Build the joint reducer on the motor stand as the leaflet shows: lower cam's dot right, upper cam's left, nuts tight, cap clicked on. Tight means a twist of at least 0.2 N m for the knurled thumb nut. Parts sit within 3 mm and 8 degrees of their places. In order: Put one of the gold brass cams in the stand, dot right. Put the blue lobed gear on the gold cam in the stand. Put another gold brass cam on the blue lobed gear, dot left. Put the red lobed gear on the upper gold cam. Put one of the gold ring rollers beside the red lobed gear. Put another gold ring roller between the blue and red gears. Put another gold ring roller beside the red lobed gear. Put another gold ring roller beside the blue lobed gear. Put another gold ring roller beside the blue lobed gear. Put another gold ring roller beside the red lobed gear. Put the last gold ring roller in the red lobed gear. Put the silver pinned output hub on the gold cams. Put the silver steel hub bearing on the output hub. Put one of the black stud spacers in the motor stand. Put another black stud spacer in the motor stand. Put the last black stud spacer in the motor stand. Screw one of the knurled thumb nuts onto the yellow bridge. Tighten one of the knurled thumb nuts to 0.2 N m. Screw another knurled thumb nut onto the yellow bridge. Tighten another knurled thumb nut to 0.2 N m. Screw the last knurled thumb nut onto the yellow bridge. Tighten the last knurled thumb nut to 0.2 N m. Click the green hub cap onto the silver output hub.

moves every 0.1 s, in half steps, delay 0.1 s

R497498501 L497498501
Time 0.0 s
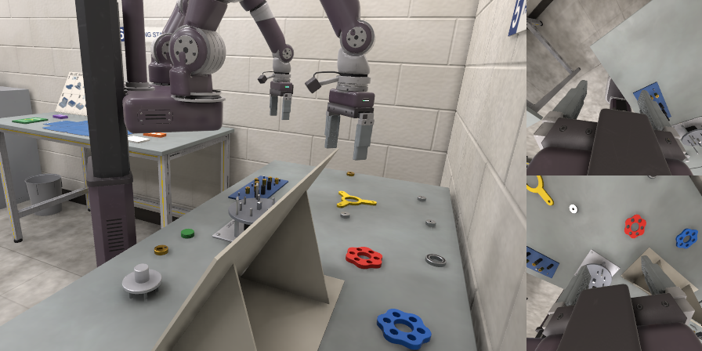C518 R546549440499600500540501408094e504437455 L519553596501600500540500409094e475445578

R503492506
R514482516499500497500
R531464532
R548444550
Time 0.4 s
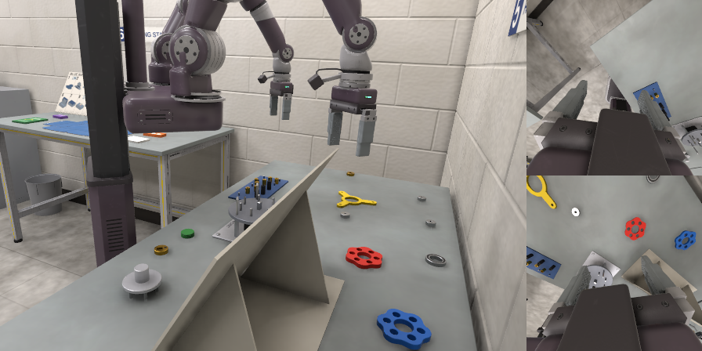C518 R550545444500600500540500408094e504435458 L519553596501600500540500409094e475445578

R558434562
R562432563
R551444554
R535460536
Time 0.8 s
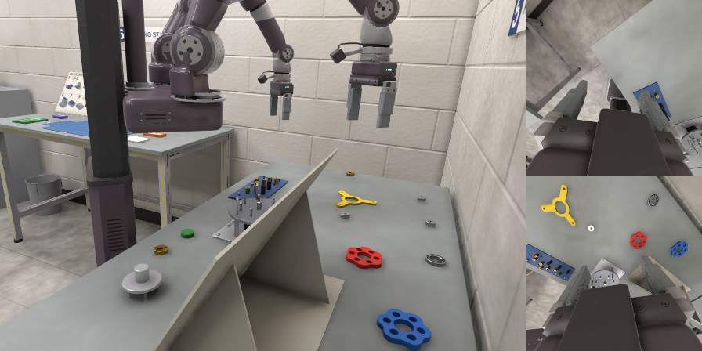C518 R562532455500600499540499408094e505434463 L519553596501600500540500409094e475445578

R518478518
R503492506
R499496502
hold
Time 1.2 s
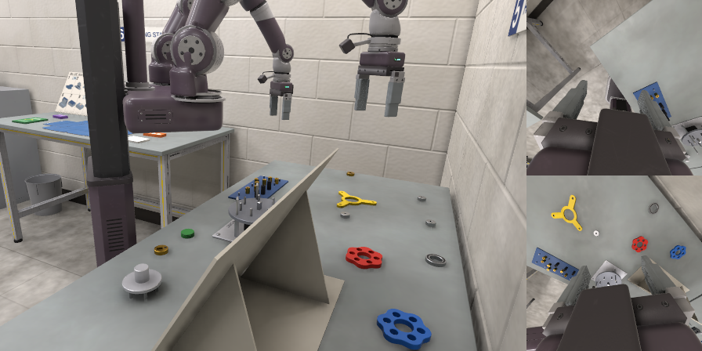C518 R566528459500600500540500408094e506434465 L519553596501600500540500409094e475445578

hold
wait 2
R496498500
hold
hold
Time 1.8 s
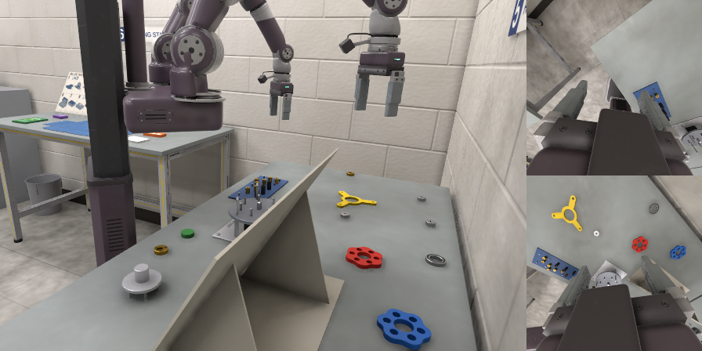C518 R566528459500600500540500408094e506434465 L519553596501600500540500409094e475445578

hold
B500499497
B502497488
B503494476
B504490464
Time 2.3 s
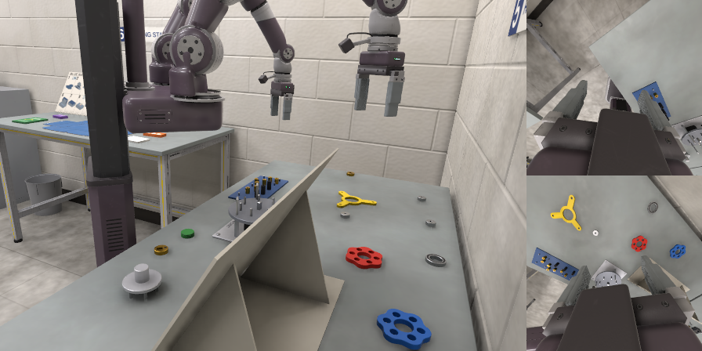C518 R565528455500600500538500407094e506434462 L522553593501600500538500408094e479445576

B506487453
B507485444
B507483436
B508481430
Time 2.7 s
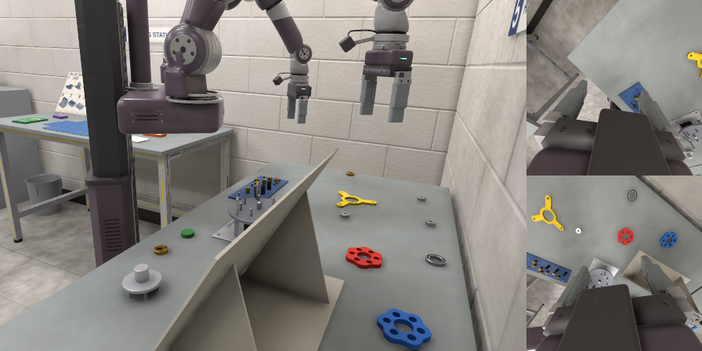C518 R560529431500600500523500403094e502434444 L539553574501600500524500403094e495445561

B509480426
B509479424
B508479424
B508480426
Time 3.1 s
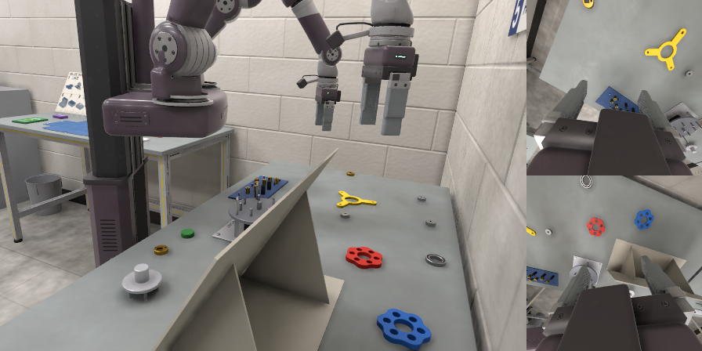C518 R546528396500600500501500400094e493434422 L558553540500600500501500400094e512445538

R495496502 B508481430
B508483437
B507485444
B506487453
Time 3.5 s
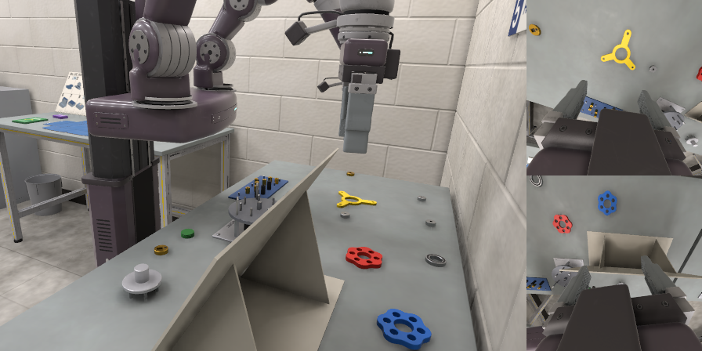C518 R527528368500600500480500402094e480434406 L568553506501600500481500402094e522445515

B504490464
B503493475
B502497487
hold
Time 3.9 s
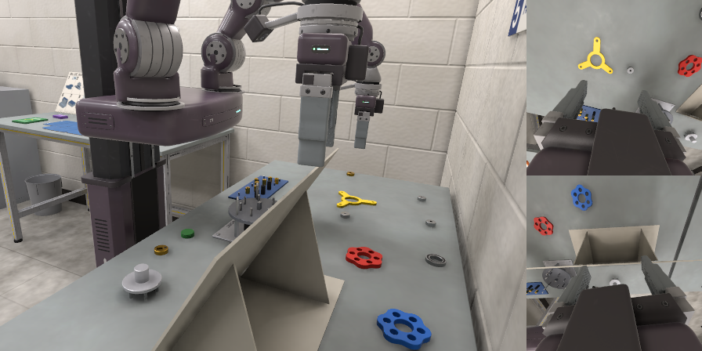C518 R516529356500600500471500404094e475434400 L570553490501600500471500404094e525445506

hold
hold
hold
L499498502
